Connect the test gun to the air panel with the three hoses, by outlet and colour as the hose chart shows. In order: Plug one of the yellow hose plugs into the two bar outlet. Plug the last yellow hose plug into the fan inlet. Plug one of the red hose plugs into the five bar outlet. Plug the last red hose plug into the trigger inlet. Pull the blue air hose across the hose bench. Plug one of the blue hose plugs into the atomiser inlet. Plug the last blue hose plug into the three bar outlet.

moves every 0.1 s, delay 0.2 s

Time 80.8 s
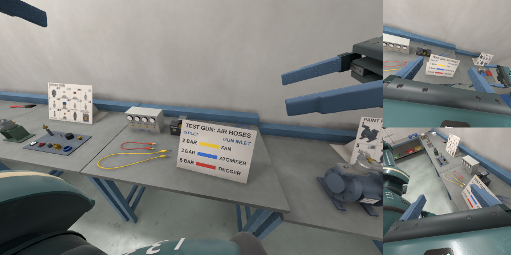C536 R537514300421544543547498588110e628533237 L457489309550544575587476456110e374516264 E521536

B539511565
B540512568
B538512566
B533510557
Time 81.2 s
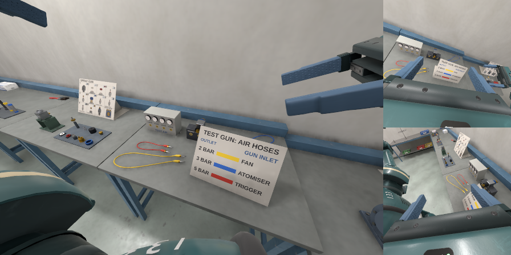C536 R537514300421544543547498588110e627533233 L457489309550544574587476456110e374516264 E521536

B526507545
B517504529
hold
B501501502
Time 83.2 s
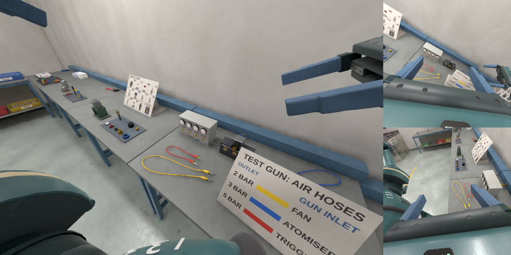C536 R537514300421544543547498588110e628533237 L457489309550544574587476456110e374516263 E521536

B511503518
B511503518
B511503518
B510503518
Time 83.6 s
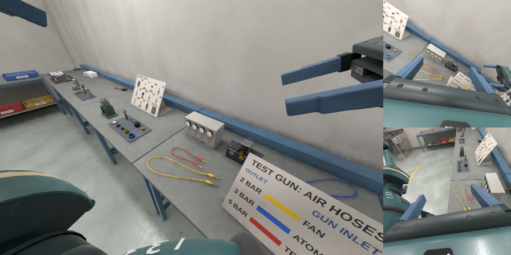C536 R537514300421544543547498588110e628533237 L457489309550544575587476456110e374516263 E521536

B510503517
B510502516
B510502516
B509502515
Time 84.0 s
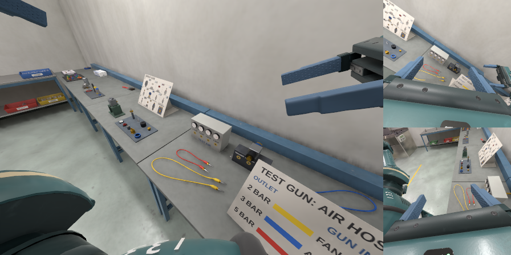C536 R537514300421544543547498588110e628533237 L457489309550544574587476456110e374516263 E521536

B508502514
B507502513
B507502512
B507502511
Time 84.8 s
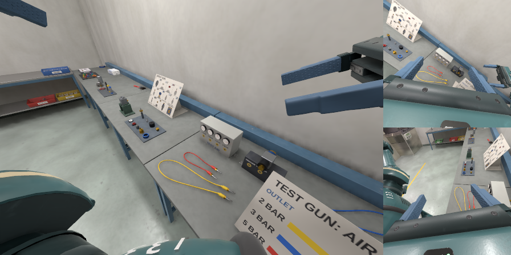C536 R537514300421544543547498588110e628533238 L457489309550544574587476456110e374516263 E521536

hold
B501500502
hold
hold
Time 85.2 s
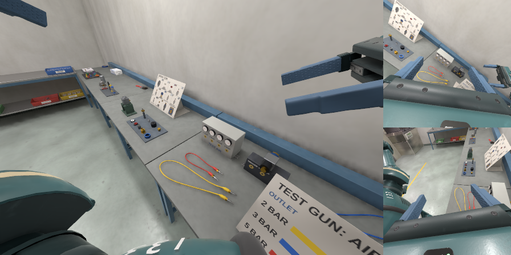C536 R537514300421544543547498588110e628533239 L457489309550544574587476456110e374516263 E521536

hold
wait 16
E498501
E482510
E457525
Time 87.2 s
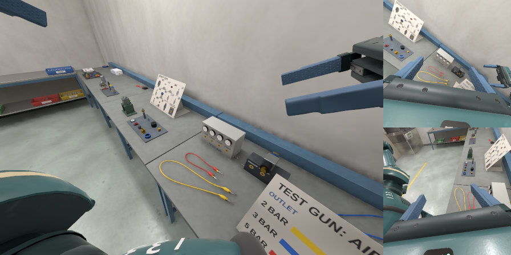C536 R537514300421544543547498588110e628533239 L457489309550544574587476456110e374516263 E521536

E435539
E431541
E449530
hold
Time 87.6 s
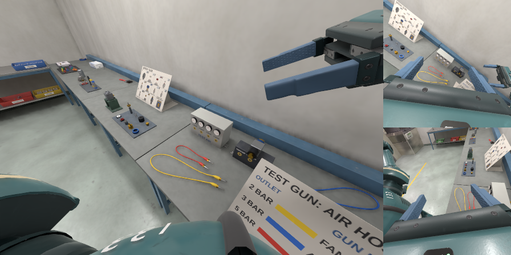C541 R527512306416544532535498594110e625531257 L446488303539544581592476468110e370514247 E513541

hold
hold
hold
hold
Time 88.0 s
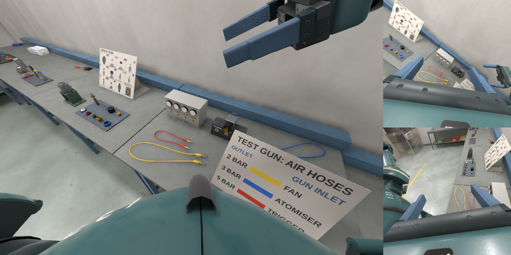C547 R513511311412544517518498598110e619530280 L435486294525544586596476485110e370512226 E503547

hold
L505510508499505499500
L510522518498510499500
L511532526498514498500
L510537529497517498494
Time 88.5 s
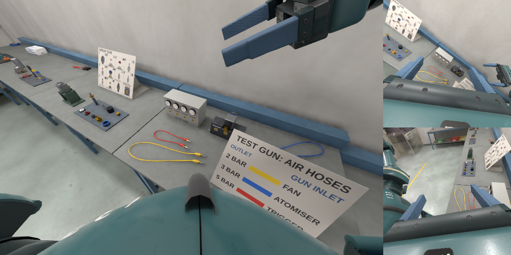C547 R513510311412544517517498598110e618530281 L436489296529545585595475481110e369513227 E503547

L509540529497519498500
L508540528497519499491
L508541526497519500500
L508542525498519501494
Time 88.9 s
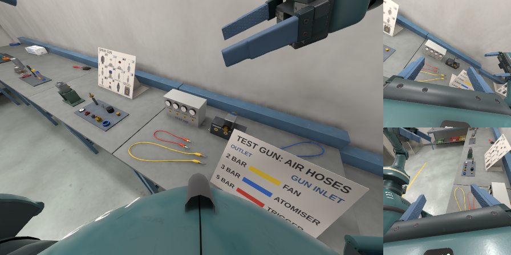C547 R513510311412544517517498598110e619530280 L440504308550547573587472459100e365530245 E503547

L509543523498519501500e514548524
L510543522498518502494e513539514
L511544521499518502500e514533511
L513545520500519502494
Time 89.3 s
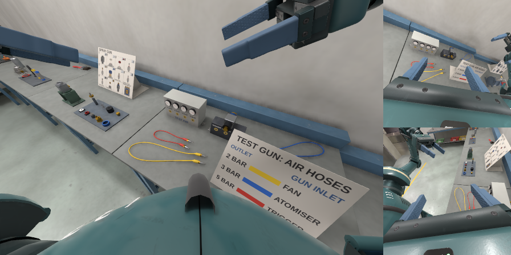C547 R513510311412544517517498598110e619529280 L443522319568550554572471437087e370553262 E503547

L515546519501519503500
L516547517501519503493
L519548515502519503500
L521549515503518503494
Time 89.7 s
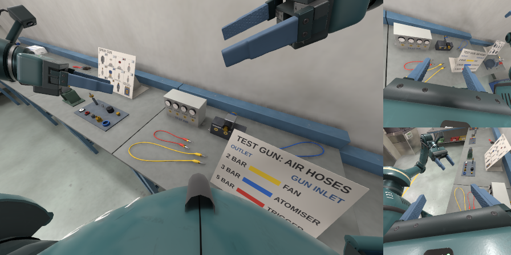C547 R513511311412544517517498598110e619530280 L449541327578553534553473419075e376566267 E503547

L522549514503518503500
L523549512503517503494
L525548510504516503500e524521513
L527547509505516502494
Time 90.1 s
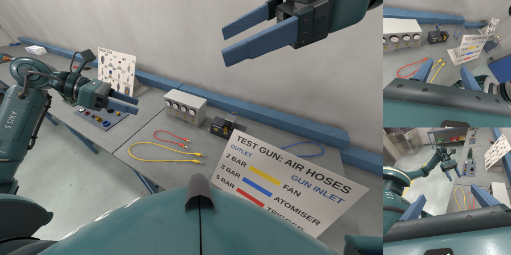C547 R513511311412544517517498598110e619529280 L458562334583555513530477407062e384576272 E503547

L528546508506516502500
L529547507506515502494
L530546505506514501500
L531545504506513500494
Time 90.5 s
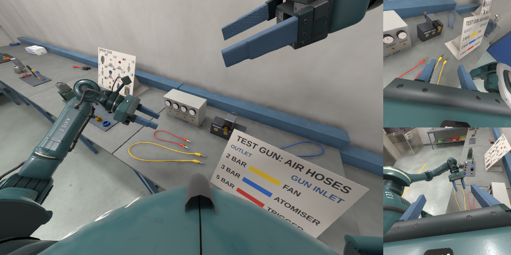C547 R513511311412544517517498598110e619530280 L470582337582557497507485401050e394584278 E503547

L532544503506512500500
L533544502506512501494
L534543501506511500500
L535542499505510499500
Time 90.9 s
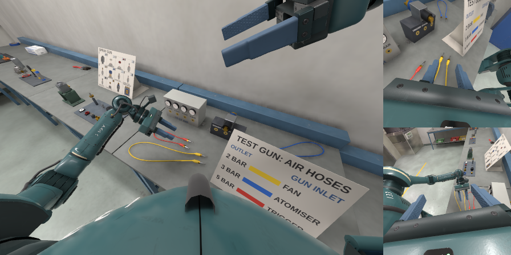C547 R513511311412544517517498598110e619530280 L483601339581558486488493401038e405590282 E503547

L533540497503507500500e529512502
L530535497503504500500
L523527497
L516518498
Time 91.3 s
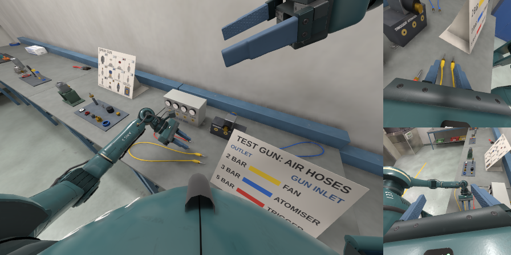C547 R513511311412544517517498598110e619530280 L497619339579558479475499403036e417594284 E503547

L509510499
L504505499
hold
L500500500
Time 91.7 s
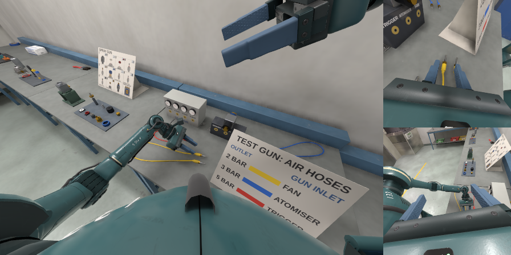C547 R513511311412544517517498598110e619530280 L503626338579558479474500403036e423597284 E503547

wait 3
L504510501500501500500
L508520501
L507522501499501499500
L503519501
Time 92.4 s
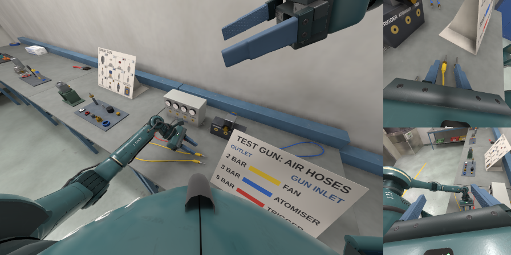C547 R513511311412544517517498598110e619530280 L504628338579558479474500403036e424597284 E503547

L501515500
L500512500
L500507500
hold
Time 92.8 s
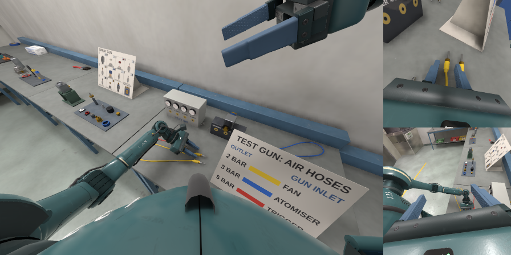C547 R513511311412544517517498598110e619530280 L506636338579557478473500404036e428598284 E503547

hold
L500499500501500500464
hold
hold
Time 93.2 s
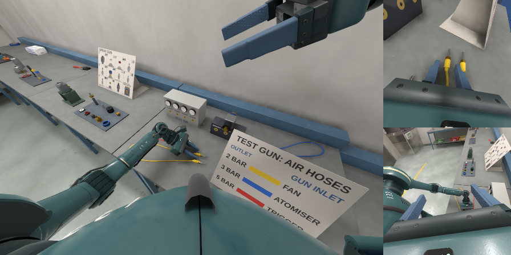C547 R513511311412544517517498598110e619530280 L506638338579557478473500404036e428598284 E503547

hold
hold
hold
hold
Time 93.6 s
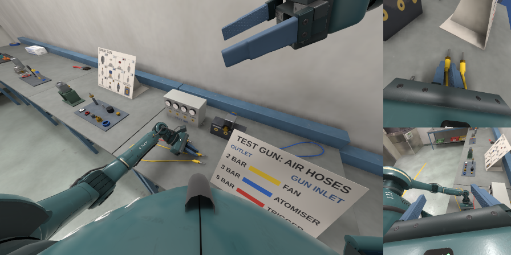C547 R513511311412544517517498598110e619530280 L506637338579557478473501404013e428598284 E503547

hold
L500488501499498500500
L499475502499496500500
L494472508499490500500
L490478514499485500500
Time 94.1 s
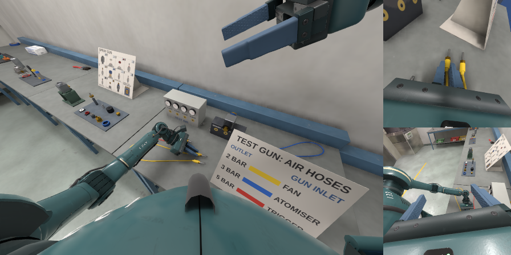C547 R513511311412544517517498598110e619530280 L506636338579557479474500403013e427598284 E503547

L486485519498482500500e488503490
L484489522498482500500e490503491
L481492524499481500500
L480494525499481500500
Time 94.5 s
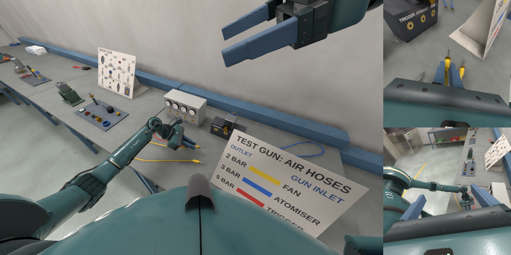C547 R513511311412544516517498598110e619530280 L502626344582557494493498400013e421598281 E503547

L479496526499481500500
L479497527499482500500
L478499527499482500500
L477499528499481500500
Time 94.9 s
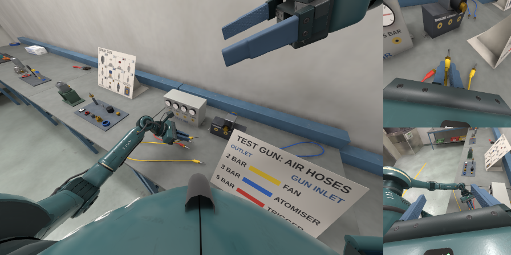C547 R513510311412544517517498598110e619529280 L494623354580558515521496402013e417598279 E503547

L477500527499481499500
L477500528499481499500
L477502528499481500500e503502498
L477502528500481500500
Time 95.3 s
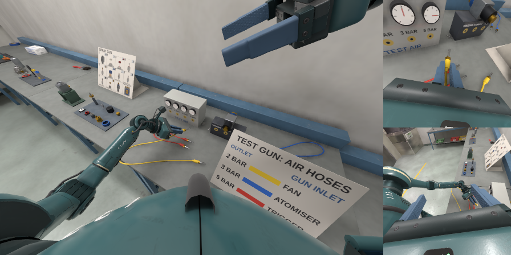C547 R513510311412544517517498598110e619529280 L484623366574557535546494411013e415598278 E503547

L478503526500482500500
L479503525499483500500
L483503522499485500500
L487503518500487500500
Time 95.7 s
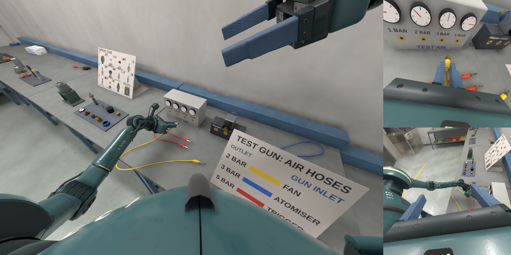C547 R513511311412544517517498598110e619530280 L475624377562557553568493427013e416599277 E503547

L490503514500490500500
L492503512500491500500
L495504510500493500500
L498504508500494500500
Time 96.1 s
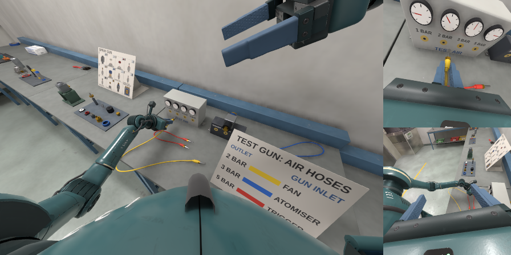C547 R513511311412544517517498598110e619530280 L469625385551558563581492442013e419599279 E503547

L499503505500496500500
L500502502500498500500
hold
hold
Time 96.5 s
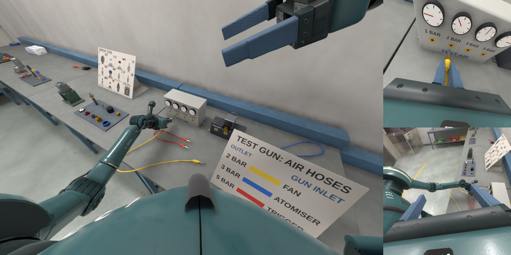C547 R513511311412544517517498598110e619530280 L467626389546558568586492449013e422599280 E503547

hold
hold
hold
hold
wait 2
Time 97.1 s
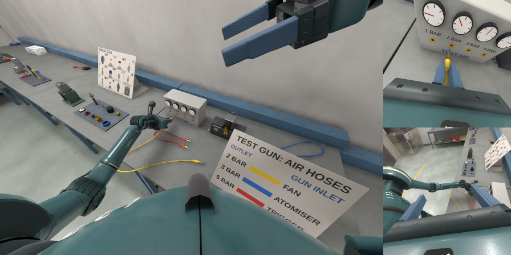C547 R513511311412544517517498598110e619530280 L467627389545558568586492450013e422599280 E503547

L503499502500499500500
L507498504500498500500
L507499505
L505500505
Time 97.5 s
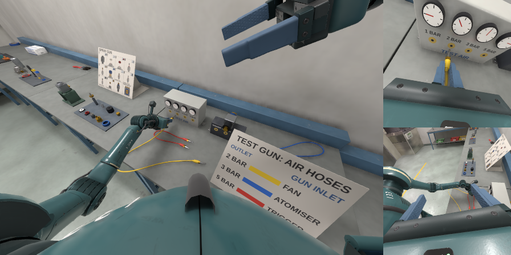C547 R513511311412544517517498598110e619530280 L468626390545558568586492450013e422599280 E503547

L503500506
L503499506
L503500505
L503500504
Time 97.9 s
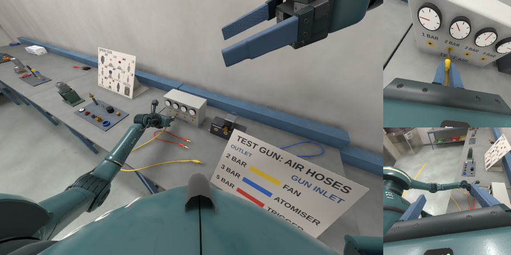C547 R513511311412544517517498598110e619530280 L470626392544558569587492451013e425599282 E503547

hold
hold
hold
hold
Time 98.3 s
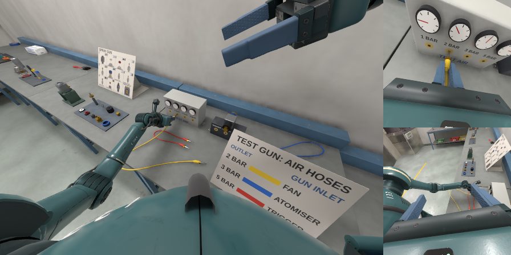C547 R513511311412544517517498598110e619530280 L471626393544558569587492451013e426598283 E503547

hold
hold
L503499505
L505499509
L507499512
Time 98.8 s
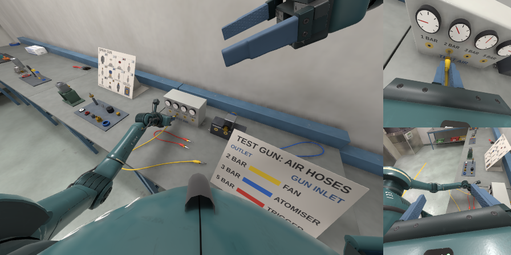C547 R513511311412544517517498598110e619530280 L471626393544558569587492451013e426598283 E503547

L508499513
L506499511
L506499512
L507499512
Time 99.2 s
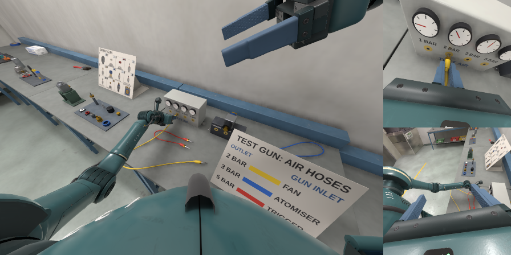C547 R513510311412544517517498598110e619530281 L473627397544559567587492451013e428596287 E503547

L508498511
L507496510
L506494510
L505494511
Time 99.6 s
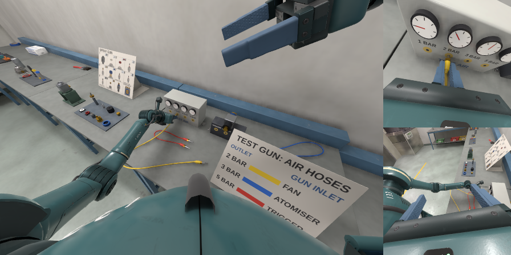C547 R513510311412544517517498598110e619530281 L473627398544560567587492451013e429596289 E503547

L504496510
L505497510
L506497511
L506498510502499500500
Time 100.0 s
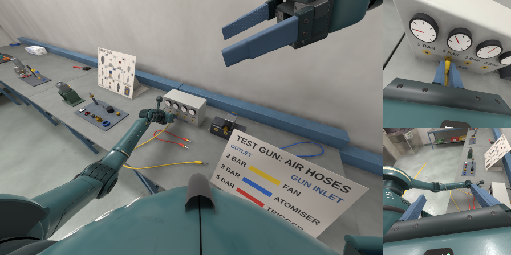C547 R513510311412544517517498598110e619530281 L474627399544560567587491451013e430595290 E503547

L504497507
L502498504
L500498501
L500498500
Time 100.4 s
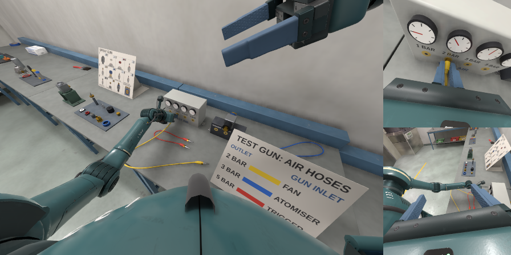C547 R513510311412544517517498598110e619530281 L475627400543560567587492451013e431594291 E503547

hold
hold
hold
hold
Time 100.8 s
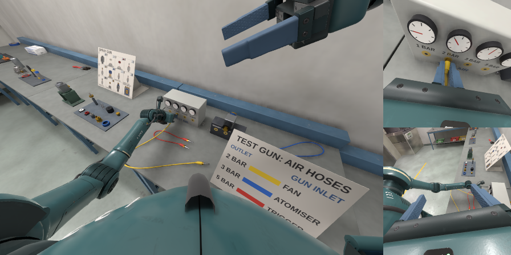C547 R513510311412544516517498598110e619530280 L474627399543559568587492451013e430595289 E503547

hold
L500498499
L499498499
hold
